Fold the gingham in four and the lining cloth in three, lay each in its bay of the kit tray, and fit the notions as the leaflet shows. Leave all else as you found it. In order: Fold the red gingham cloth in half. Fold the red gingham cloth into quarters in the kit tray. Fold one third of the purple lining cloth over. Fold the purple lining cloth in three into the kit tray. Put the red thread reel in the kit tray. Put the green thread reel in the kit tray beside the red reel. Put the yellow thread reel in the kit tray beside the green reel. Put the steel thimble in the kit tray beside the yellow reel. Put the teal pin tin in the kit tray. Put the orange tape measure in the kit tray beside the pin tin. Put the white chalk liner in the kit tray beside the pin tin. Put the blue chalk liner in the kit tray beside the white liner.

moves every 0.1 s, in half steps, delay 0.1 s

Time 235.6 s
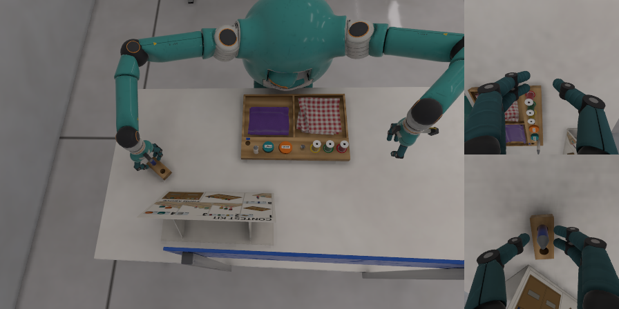C569 R392790352500600500567500574038t500472646i512527647m488527646e394720426 L610761350500600500488500401036t500527646i512474647m488473646e657715407

Rt500505500i500495500m500496500
Rt500505500i500495500m500496500
Rt500505500i500495500m500496500
Rt500505500i500495500m500496500
Rt500505500i500495500m500496500
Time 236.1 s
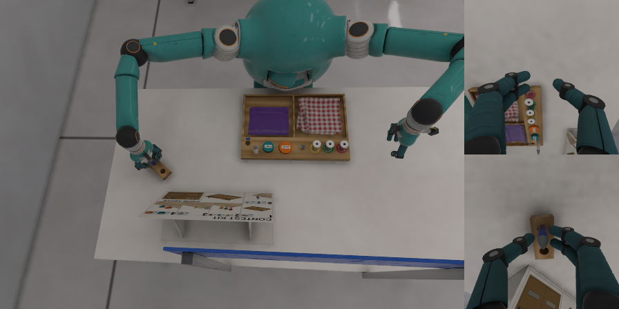C569 R392790352500600500567500574022t500480645i512519647m488521646e394720426 L610761350500600500488500401036t500527646i512474647m488473646e657715407

R500502502t500505500i500495500m500496500
Rt500505500i500495500m500496500
R500500500t500505500i500495500m500496500
Rt500499500i500500499m500496501
Ri500500499m500496500
